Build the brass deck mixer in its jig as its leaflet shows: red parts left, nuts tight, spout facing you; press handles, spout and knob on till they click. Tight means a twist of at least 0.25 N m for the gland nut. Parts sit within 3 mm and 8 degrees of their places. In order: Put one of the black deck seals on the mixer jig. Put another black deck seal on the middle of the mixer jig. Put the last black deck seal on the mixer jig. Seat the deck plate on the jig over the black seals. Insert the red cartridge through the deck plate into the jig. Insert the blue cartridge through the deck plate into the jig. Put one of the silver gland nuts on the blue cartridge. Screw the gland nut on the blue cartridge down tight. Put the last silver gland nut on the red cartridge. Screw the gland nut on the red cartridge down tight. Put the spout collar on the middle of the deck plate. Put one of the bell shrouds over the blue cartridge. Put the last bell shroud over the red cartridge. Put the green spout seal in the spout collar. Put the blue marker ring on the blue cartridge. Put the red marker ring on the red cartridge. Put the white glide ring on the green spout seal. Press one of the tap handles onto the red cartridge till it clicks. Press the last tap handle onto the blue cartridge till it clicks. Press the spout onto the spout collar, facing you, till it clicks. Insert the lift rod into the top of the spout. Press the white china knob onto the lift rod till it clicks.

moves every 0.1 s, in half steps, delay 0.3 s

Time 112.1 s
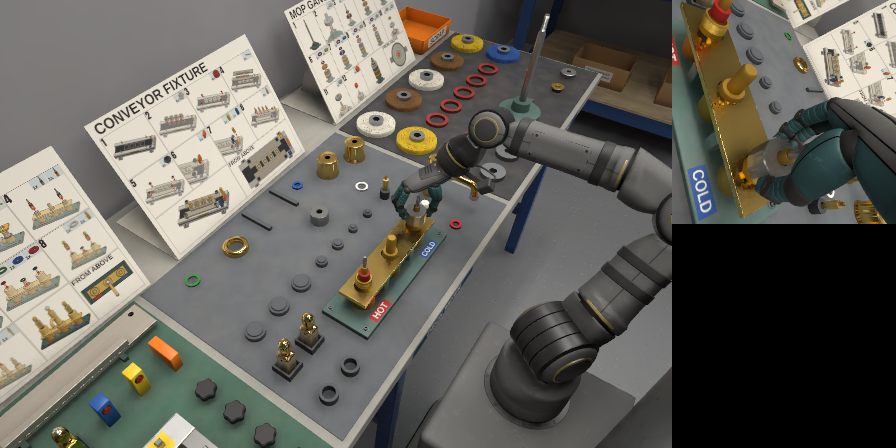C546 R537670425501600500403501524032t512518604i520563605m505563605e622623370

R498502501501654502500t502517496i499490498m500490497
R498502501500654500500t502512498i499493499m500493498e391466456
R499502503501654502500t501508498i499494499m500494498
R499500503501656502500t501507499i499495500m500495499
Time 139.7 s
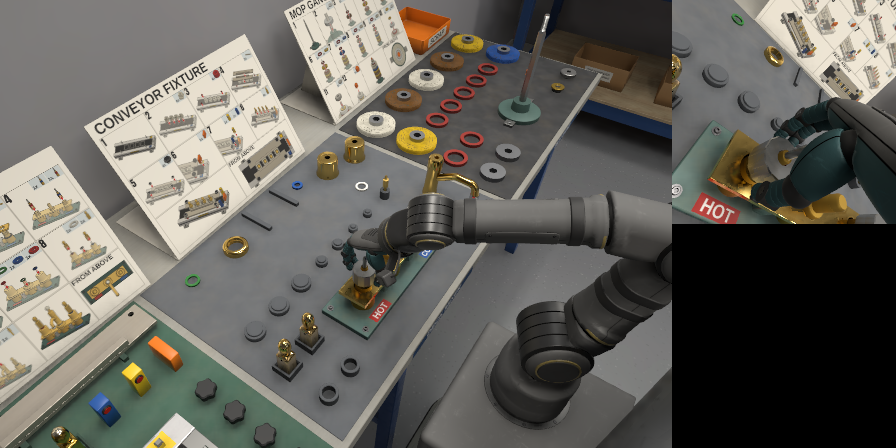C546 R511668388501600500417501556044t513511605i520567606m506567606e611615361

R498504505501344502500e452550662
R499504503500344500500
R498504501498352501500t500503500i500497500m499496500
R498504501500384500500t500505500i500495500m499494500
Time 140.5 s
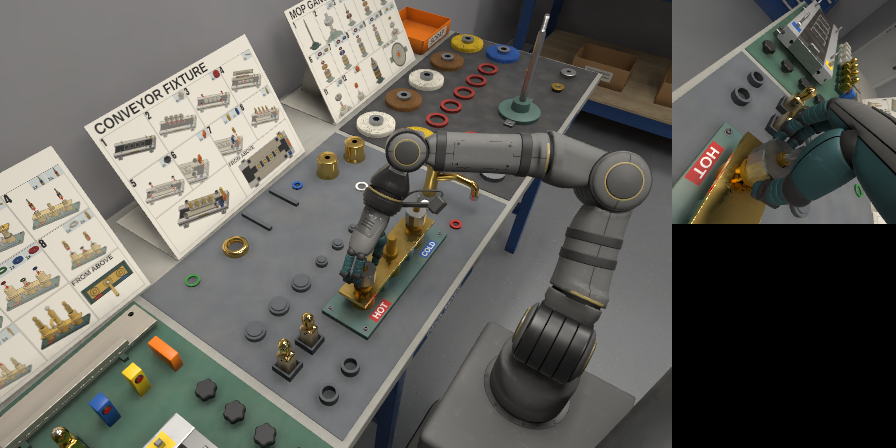C546 R511668388500600500444500417037t513514605i520564606m505564606e599628401

R500500500500644500500t503531489i498485496m500485494
R500500500500652500500t503526492i498487497m500487495e564448344
R500500500498654501500t503524493i498486497m500486496
R498500501498656501500t503521494i498488497m500488496
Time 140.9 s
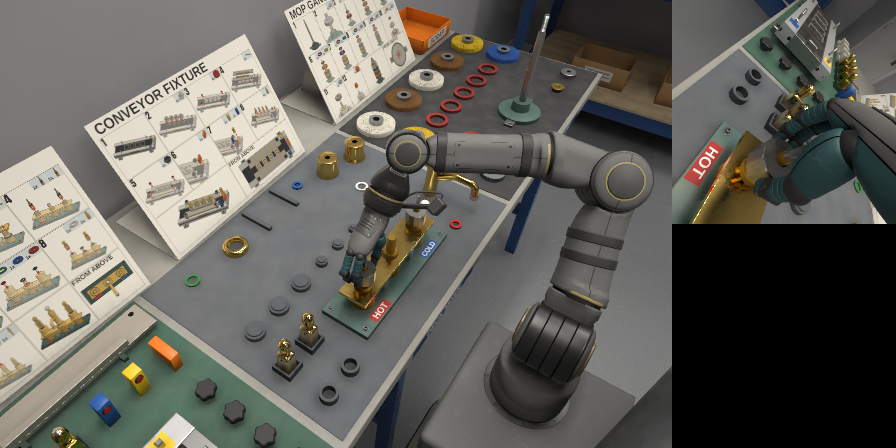C546 R511668388500600501419501441033t512517604i520562605m505563605e609623389

R498500501501656502500t503518496i499490498m500490497
R498500501500656500500t503514497i499491499m500491498e458470372
R498500501501654502500t502512498i499493499m499492498
R498500501501654502500t502511498m499493498
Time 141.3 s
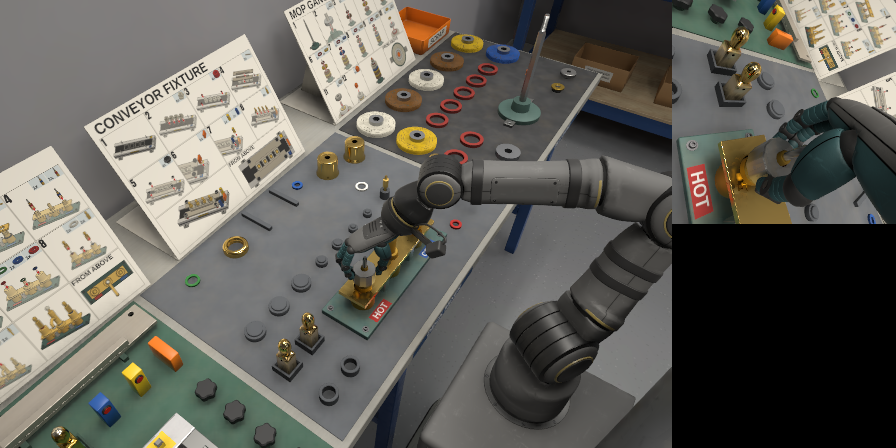C546 R511668388501600500402501519033t512517604i520562605m506563605e612616364

R498500501503656501500t502510498i499494499
R498500501503656501500
R498500501503650501500t501508499i499495499m500495499
R500500500503616501500t500503500i500498500m500498500
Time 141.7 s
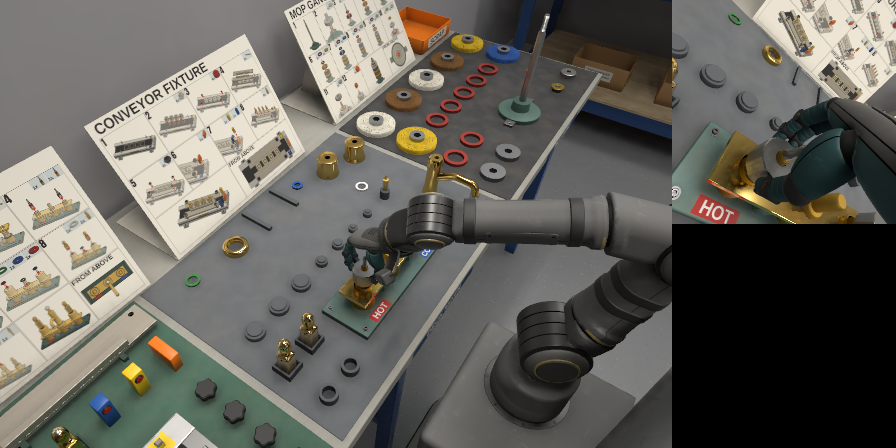C546 R511668388501600499448501585034t513516605i521563606m505563605e601612351

Rt499500500i500501500m500501500
R500500500500492500500t500499500i500502500m500502500
R500500500499426498500t501499500i500503500m500502500
R501500502499378498500t501498500i500503500m500503500e606514477
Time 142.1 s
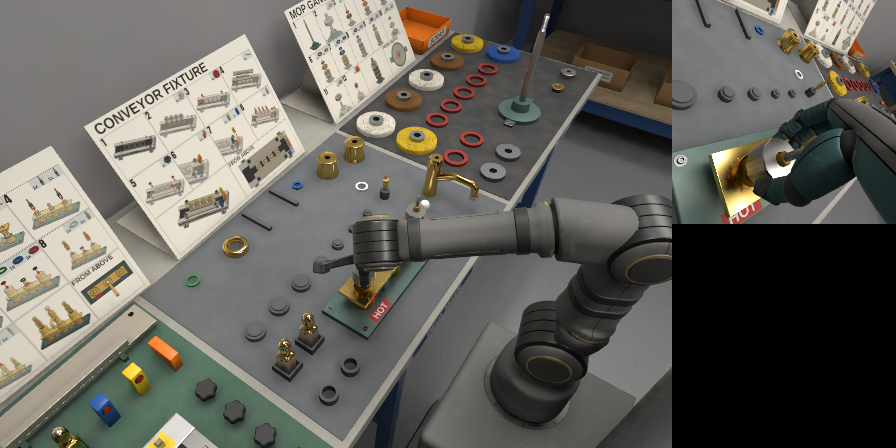C546 R511668388500600500519500598035t512515605i521563606m505563606e585609354

R501498502500356500500t501497500i500503500m500503500
R501498502501348502500t500497500
R501498502501344502500m500501500
R501498502501344502500t500499500
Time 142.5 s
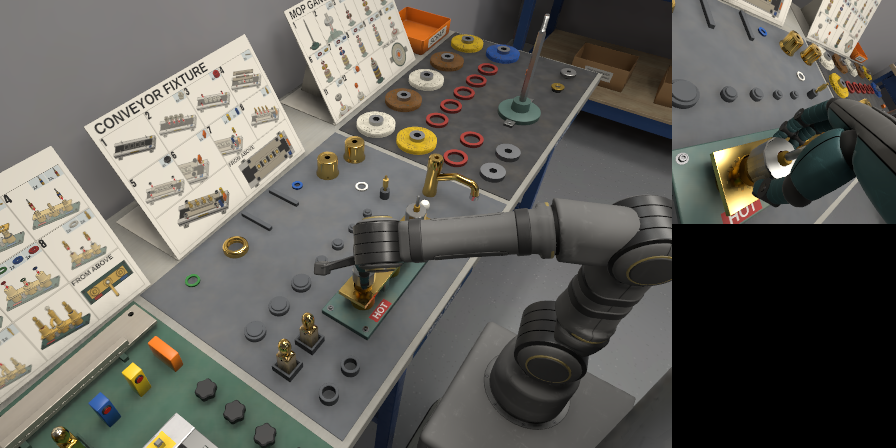C546 R511669388501600499485501599040t513514605i521566606m505566606e596611351

R499498503501344502500i499500500m501499500e561526606
R497498504499346503500
R497500504499346503500t500501500
R497502504499346503500i500499500e481536657
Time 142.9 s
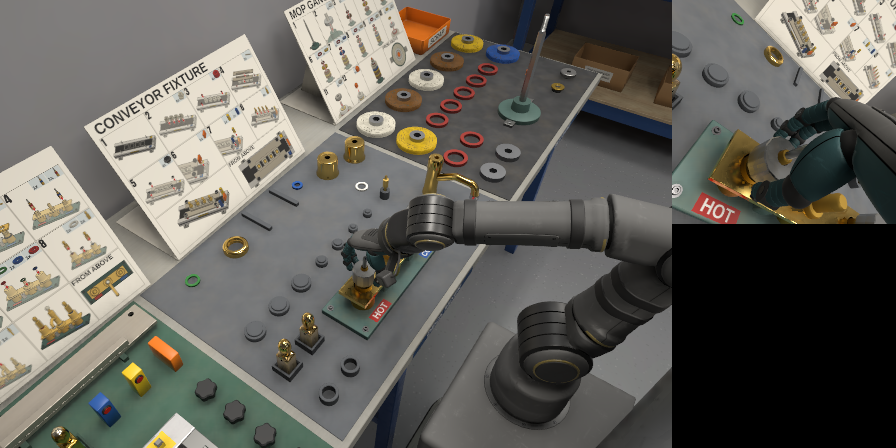C546 R511668388502600500417501556043t513511605i521567606m505567606e610615358

R499502503499346503500
R499504503500344500500e429546650
R499504503500350500500t500503500i500497500m500497500
R497504504500384500500t500505500i500495500m500494500
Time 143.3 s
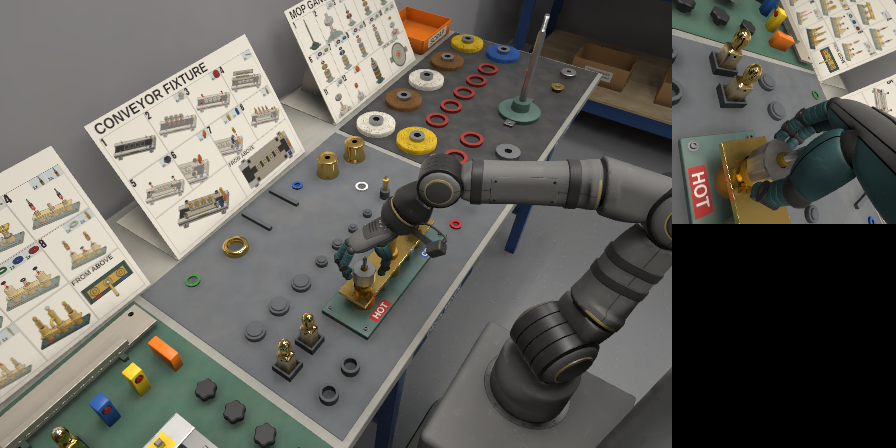C546 R511668388500600500403501477042t513512605i520567606m506567606e611620382

Ri500495500
R498502501500508500500t500501500i500499500m500499500
R500500500500576500500t500513498i499494499m500494498
R502500499500624500500t502526493i499488497m499488496
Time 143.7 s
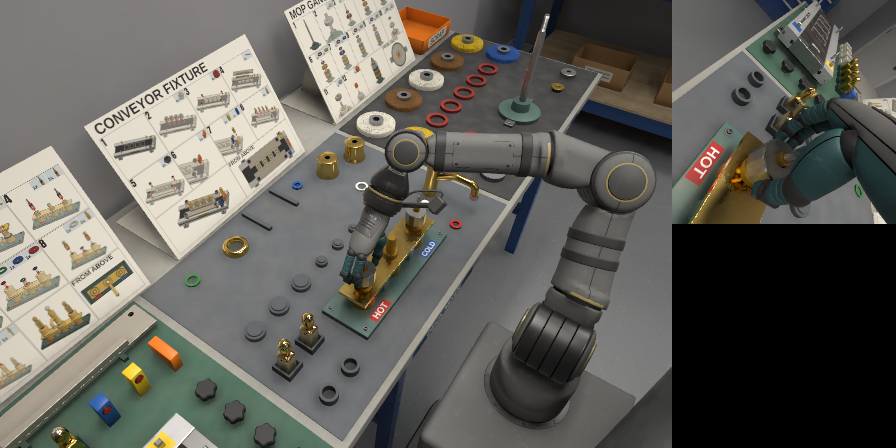C546 R511668388500600500444500417037t513514605i520564606m506564606e599626399

R500500500500646500500t503532489i498484496m499485494e581456365
R500502500500652500500t504528491i499486497m499486495
R498500501500654500500t504526492i498486497
R498500501500654500500t504522493i499487497m500488496
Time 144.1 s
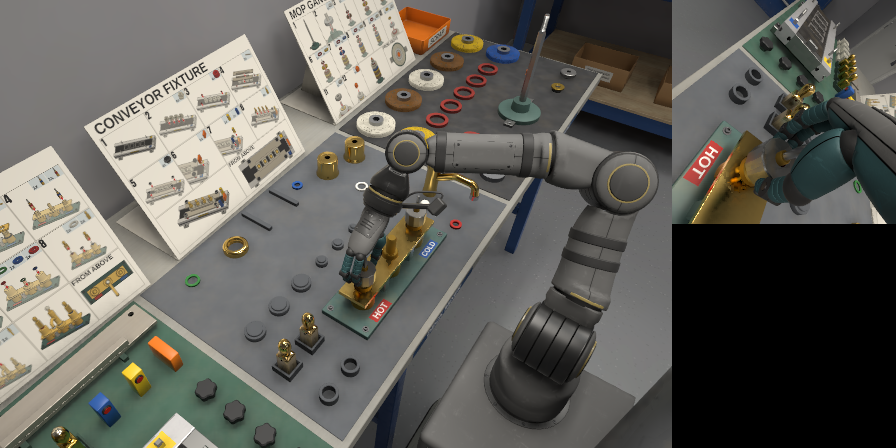C546 R511668388500600500419500441033t511517605i520562605m505563605e608621386

R498502501498654501500t503519495i498489498m500490497
R498502501499654503500t503515497i499491499m500491498e460476377
R498502501501654502500t503513498i499492499m500493499
R498502501501654502500t503511498i499493499
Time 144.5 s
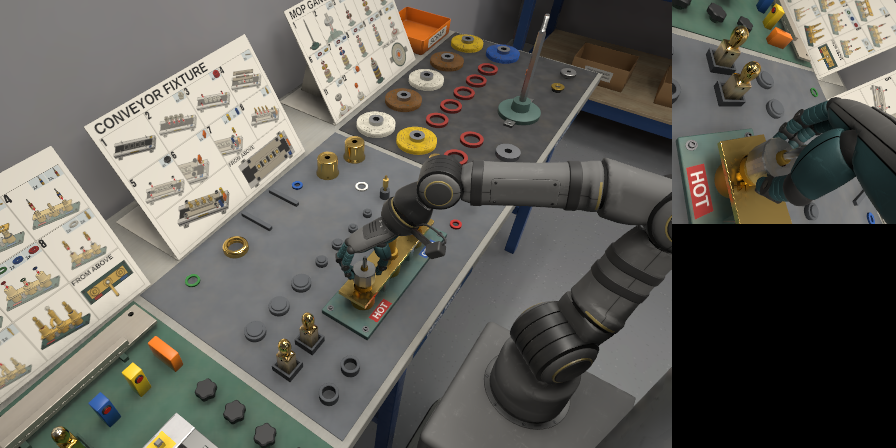C546 R511668388501600500402501520033t512517604i520562605m505562605e611616362

R498502501502654499500t503510498i499494499m500494499
R498502501502656499500t503509499
R498500501502650499500t502507499i499496499m500496499
R500500500503616501500t500503500i500499500m500499500
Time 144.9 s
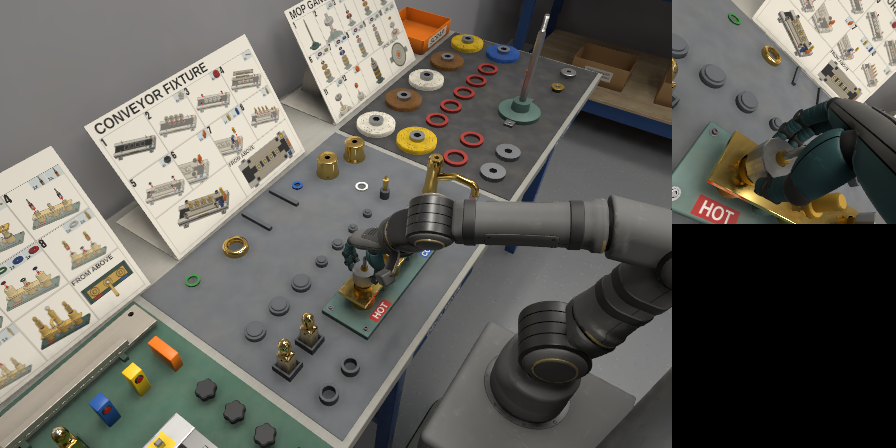C546 R511668388500600499448501585034t512516605i520562606m505562606e601612350

R500500500502576499500t500501500i500501500m500501500
R500500500502538499500t500499500i500502500m500502500
Rt500499500i500502500m500502500
R501498502500506500500t500498500i500502500m500502500
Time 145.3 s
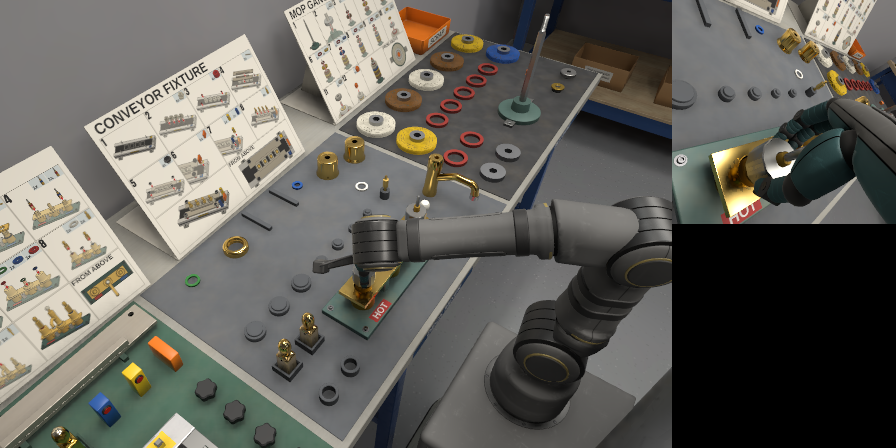C546 R511669388500600500519500598035t512515605i520563606m505563606e585609353

R501498502t501496500i500504500m500503500
Ri500503500
Rt501498500i500501500m500501500
R501500502500492500500
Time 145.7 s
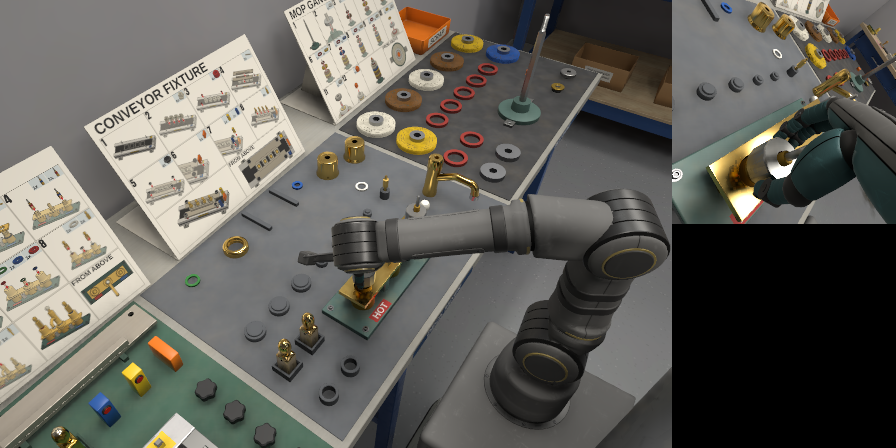C546 R511669388500600500530500595039t512514605i520565606m505565606e583609354

R501500502500454500500t500501500
R501500502500408500500
R501498502500372500500e611516468
R501498502500354500500
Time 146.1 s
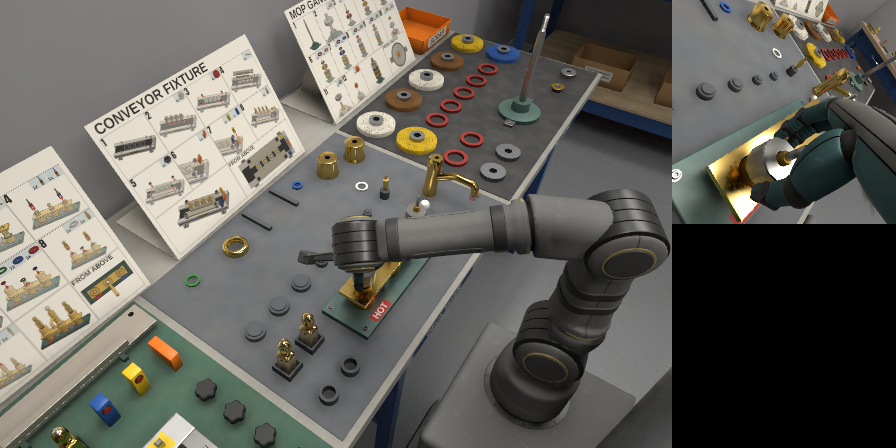C546 R511669388500600500529500596043t513511605i520567606m505567606e584609354

R500498500500348500500
R500498500500346500500
R499498503501346502500
R499498503499346503500e560524605
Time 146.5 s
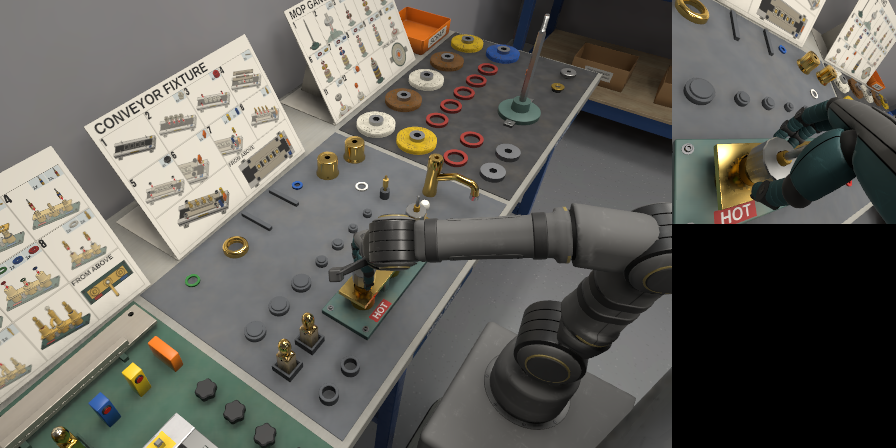C546 R511669388501600499465501594043t513512605i520567606m505567606e601612350

R498498505499346503500
R497500504499344503500
R497502504499344503500e480526651
R499502503499344503500
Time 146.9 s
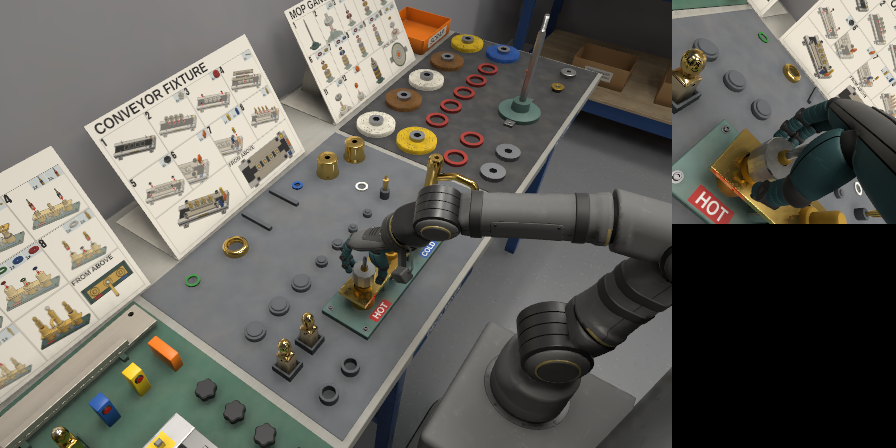C546 R511668388501600500408501538043t513512605i520567606m505567606e612616362

R499504503500344500500e429534641
R499504503500352500500t500503500i500497500m500496500
R499504503500384500500t500505500i500495500m500494500
R498504501500432500500i500495500
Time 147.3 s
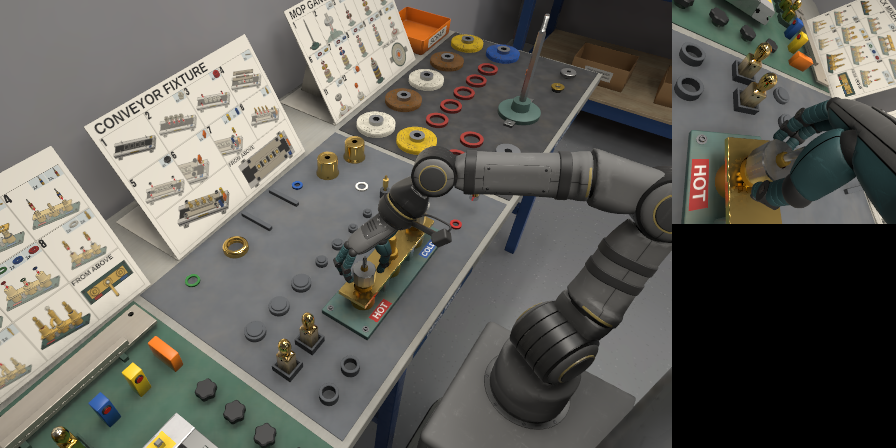C546 R511668388500600500410500457043t513512605i520567606m505567606e607620385

R498502501500508500500t500501499i499499499m500499499
R500500500500576500500t501513498i499494499m500494498
R500500500500624500500t502526493i498489498m500488496
R500500500500646500500t503533488i498484496m499484494e580466372
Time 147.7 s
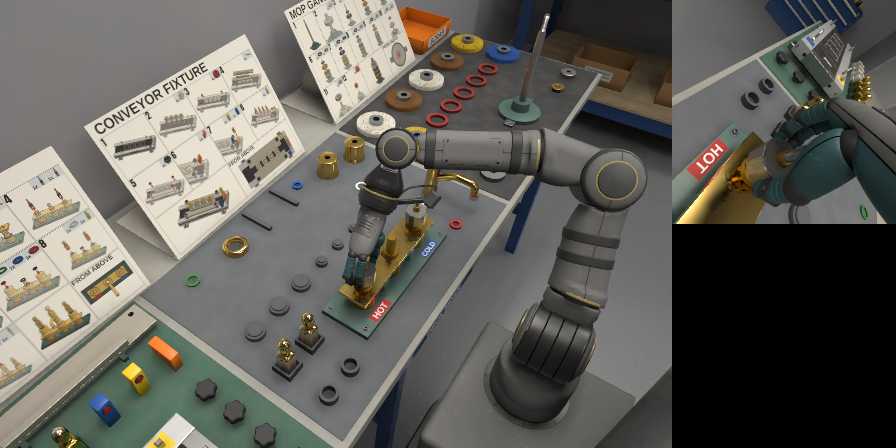C546 R511668388500600500449500414036t513515605i521563606m505563606e598623396

R500502500500652500500t504531489
R498500501500654500500t504529491
R498500501500654500500t504525493i499486497m500486496
R498502501498654501500t503521494i499488498m501488497
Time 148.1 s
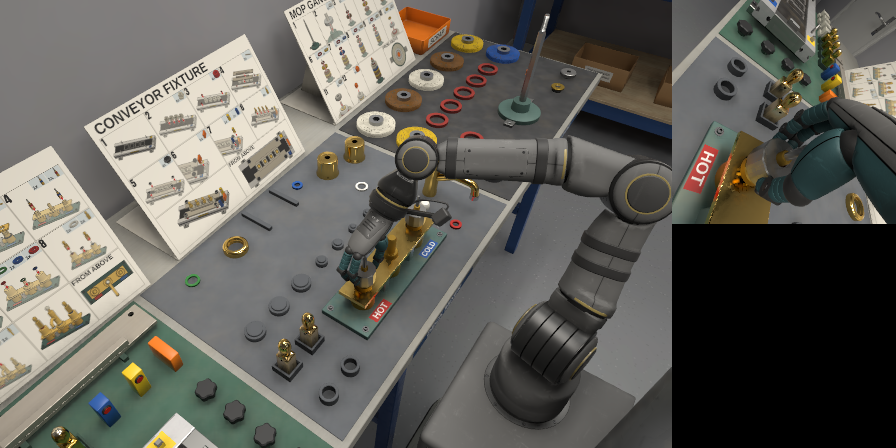C546 R511668388501600500409501459032t512517604i520562605m505562605e610618378

R499502503499654503500t503517496i499491499m501490498
R499502503501654502500t502514497i499493499m500492498e441482406
R499502503503654501500t502510498i499494499m500493498
R498502501502656499500t502508499i499494499m500494499
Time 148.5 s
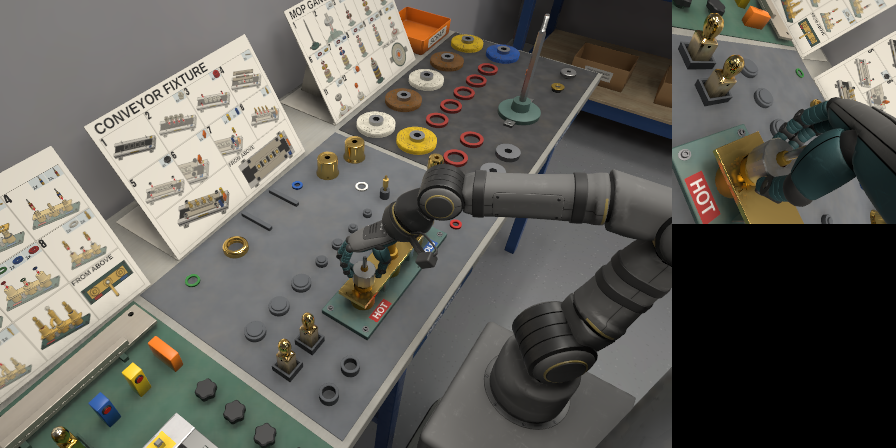C546 R511668388501600500408501539033t512517604i520562605m505563605e609614356

R499502503502656499500
R500500500501650502500t501508499i499496499m500495499
R500500500503616501500t500503500i500499500m500498500
R500500500t500501500i500501500m500501500
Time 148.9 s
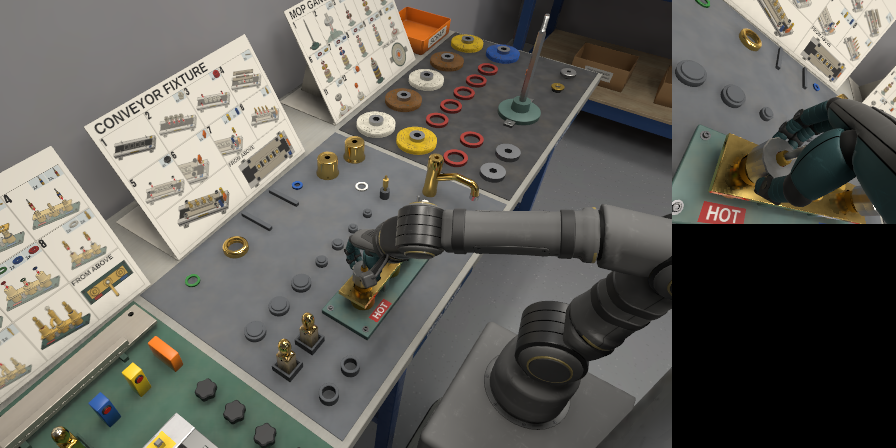C546 R511669388501600499467501594034t512516605i521562605m506563605e596611348

R500500500502492499500t500499500i500502500m500502500
R501500502499426498500t501499500i500502500m500502500
R501498502499378498500t501498500i500503500m500502500
R501498502500356500500t500497500i500503500m500503500e614522475
